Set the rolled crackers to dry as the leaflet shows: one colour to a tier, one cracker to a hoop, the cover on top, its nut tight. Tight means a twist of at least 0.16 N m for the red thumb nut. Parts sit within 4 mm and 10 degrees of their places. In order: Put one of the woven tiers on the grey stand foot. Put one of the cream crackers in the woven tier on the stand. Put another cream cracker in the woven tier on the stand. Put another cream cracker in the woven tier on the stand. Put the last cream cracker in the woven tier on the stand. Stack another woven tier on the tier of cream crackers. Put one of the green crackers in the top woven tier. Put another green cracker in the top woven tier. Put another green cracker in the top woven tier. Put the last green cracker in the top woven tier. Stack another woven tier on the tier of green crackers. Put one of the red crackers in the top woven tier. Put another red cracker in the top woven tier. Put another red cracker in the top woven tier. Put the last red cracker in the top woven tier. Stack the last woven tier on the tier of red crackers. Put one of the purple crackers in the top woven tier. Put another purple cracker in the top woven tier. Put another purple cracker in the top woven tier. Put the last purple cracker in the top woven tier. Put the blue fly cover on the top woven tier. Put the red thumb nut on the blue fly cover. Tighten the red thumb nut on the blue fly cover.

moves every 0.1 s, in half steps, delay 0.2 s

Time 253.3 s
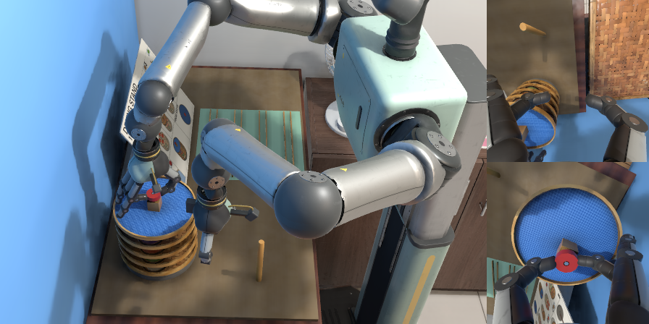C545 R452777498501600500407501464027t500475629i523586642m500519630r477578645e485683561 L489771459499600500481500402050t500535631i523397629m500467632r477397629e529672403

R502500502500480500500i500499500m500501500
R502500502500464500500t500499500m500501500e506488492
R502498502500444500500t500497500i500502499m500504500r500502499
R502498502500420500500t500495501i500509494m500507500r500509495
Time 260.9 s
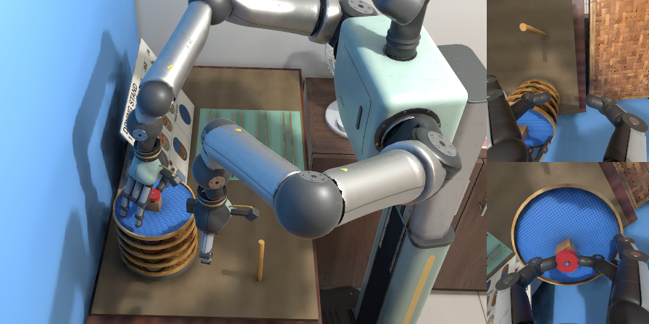C545 R452777498501600501439501420025t500477629i523577646m500520630r477578646e486682560 L490771459499600500481500402050t500535631i523397629m500467632r477397629e529672404

hold
hold
hold
hold
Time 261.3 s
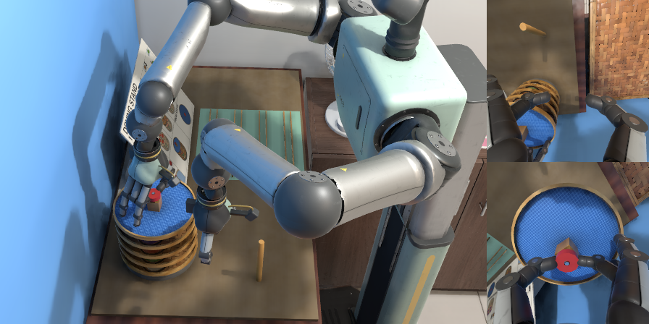C545 R452777498501600501438501421025t500477629i523577646m500519630r477578646e486682560 L489771459500600500480500402050t500535631i523397629m500467632r477397629e529672404

R502498502500504500500
R502498502500508500500
R502498502500510500500
R502498502500510500500
R502498502500510500500
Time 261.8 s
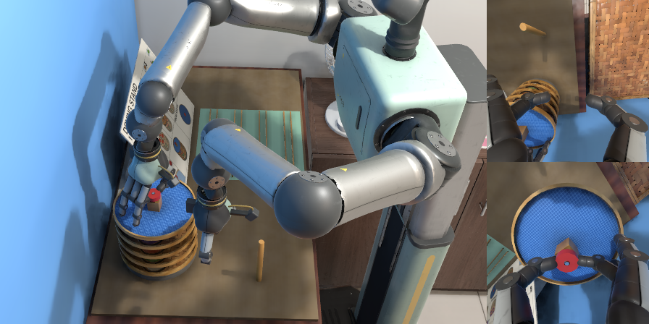C545 R452777498501600501436501424025t500477629i523577646m500519630r477578646e485683560 L489771459500600500480500402050t500535631i523397629m500467632r477397629e529672404

R502498502500508500500e504492494
R502498502500506500500
hold
hold
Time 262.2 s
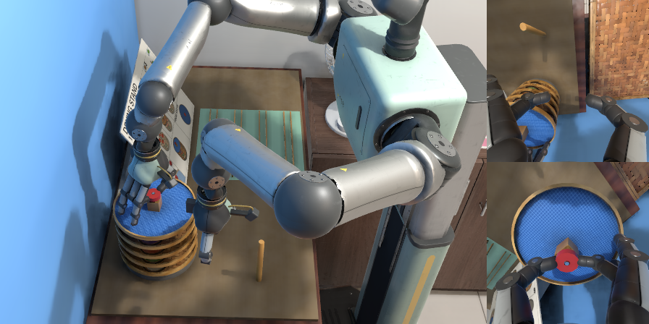C545 R452777498501600501432501427025t500477629i523577646m500519630r477578646e486682560 L489771459500600500481500402050t500535631i523397629m500467632r477397629e530672403

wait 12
R504498500
hold
hold
R502498500500498500500t500506497m500489495
R502498500500496500500t500499500m500499500
R502498502500496502500m500500501
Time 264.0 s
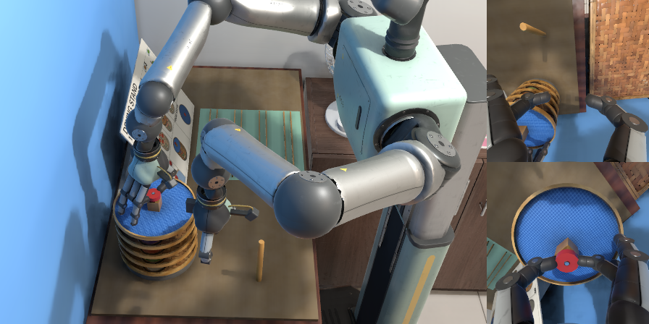C545 R452777498501600501431501427025t500477629i523577646m500519630r477578646e486682560 L489771459500600500480500402050t500535631i523397629m500467632r477397629e530672404

R502496502t500501500m500499500
R502492502500498500500t500501500m500500499
R502486502m500499499
R504472506500496500500t500498499m500503499
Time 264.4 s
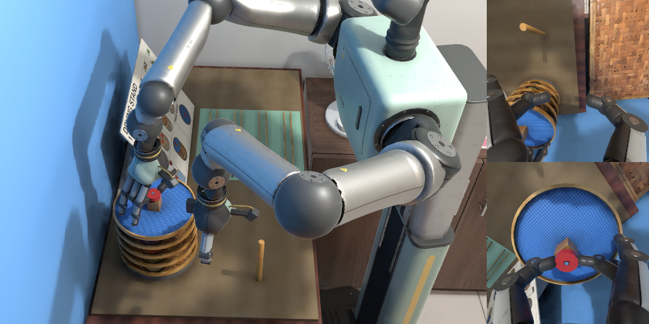C545 R452777498500600501434501425029t500474629i523577646m500521631r477578646e486681560 L490771459499600500480500402050t500535631i523397629m500467632r477397629e530672403

R508460512500492500500t500494499i500508496m500508499r500508496
R521452527500492500500t500491501i500514492m500512500r500514492e511456526
R535450545500492500500t500491503i500517490m500511503r500514492e513446548
R558462564500490500500i500513491r500513491e510458574
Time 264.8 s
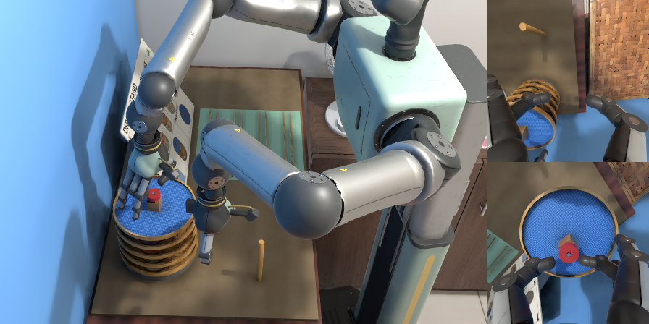C545 R453771499501600501437501422036t500471629i523581644m500525630r477581644e487678561 L489771459500600500481500402050t500535631i523397629m500467632r477397629e530672403

R576480576500486500500t500497502i500511492m500503503r500512491e508474590
R582496582500484498500i500509493r500510492e511486594
R582504582500482498500i500506496e510498590
R578512584500484498500i500503497e514502588
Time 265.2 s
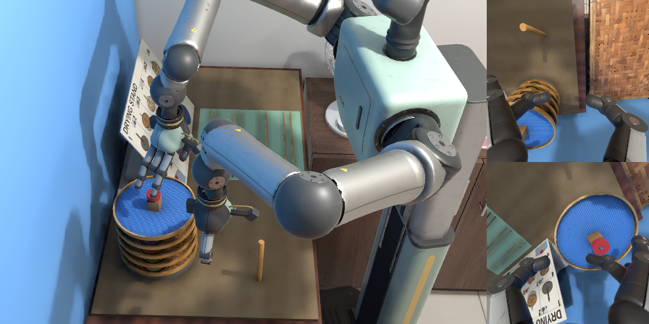C545 R466764513500600501444500417052t500464632i523597633m500534633r477598633e489668577 L490771459500600500480500402050t500535631i523397629m500467632r477397629e530672403

R572514584500484498500i500501499e518504584
R564516578500484500500e518510576
R554514569500488500500e518510564
R541512553500492498500e515508546
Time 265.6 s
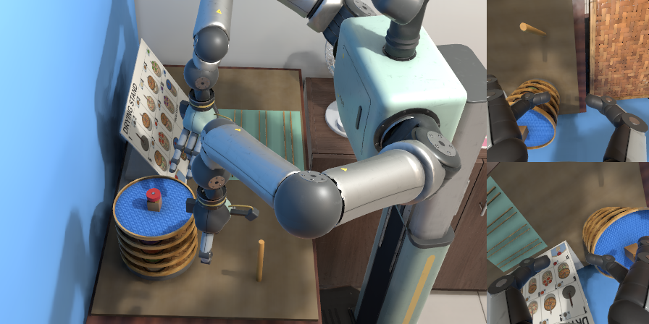C545 R482767531500600500455500411052t500464632i523602630m500534633r477602630e493668597 L489771459500600500481500402050t500535631i523397629m500467632r477397629e530672403

R529510537
R516506518
R506502506502500500500
R502498500
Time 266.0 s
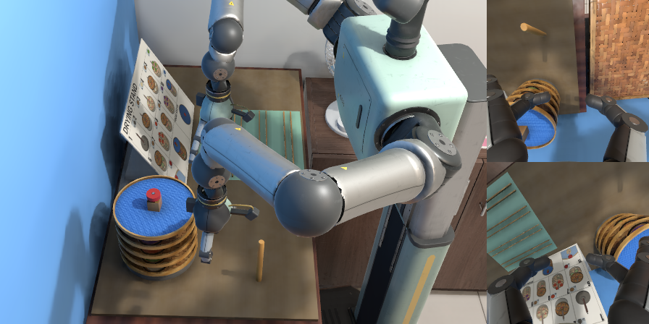C545 R490770541500600499460499409052t500464632i523602629m500534633r477602630e497670609 L490771460500600500481500402050t500535631i523397629m500467632r477397629e529672404

hold
hold
hold
hold
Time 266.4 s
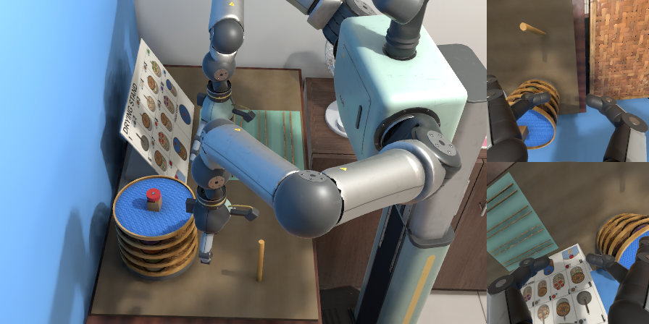C545 R490770541500600500460500409052t500464632i523602629m500534633r477602629e497670609 L489771459500600500480500402050t500535631i523397629m500467632r477397629e529672404

hold
hold
hold
hold
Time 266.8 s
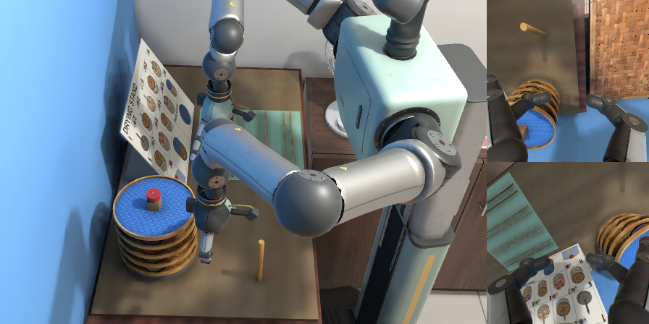C545 R490770541500600500460500409052t500464632i523602629m500534633r477602629e497670609 L489771460500600500480500402050t500535631i523397629m500467632r477397629e529672404

hold
hold
